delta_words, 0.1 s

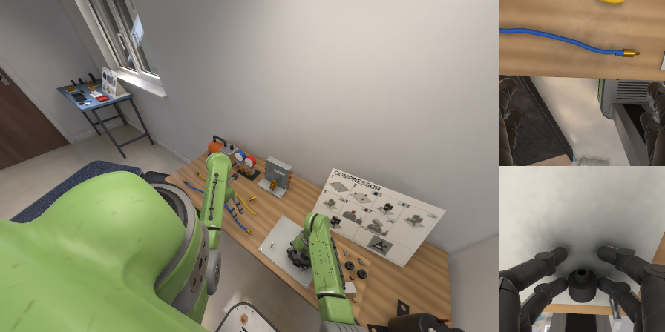R 220 807 248, -8 99 -12, 84 0 -54, 28, tips 19 -21 147, 18 23 147, -18 23 147, -18 -23 147. L -107 644 414, 0 100 0, 79 0 -61, 126, tips 18 74 147, 18 -74 147, -18 -74 147, -18 74 147. Base. Camera 825, 0 69 72, 100 0 0

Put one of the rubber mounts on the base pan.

R right 0 close 4t500501500i500498500m500499500r500502500 L right 0 B500500500
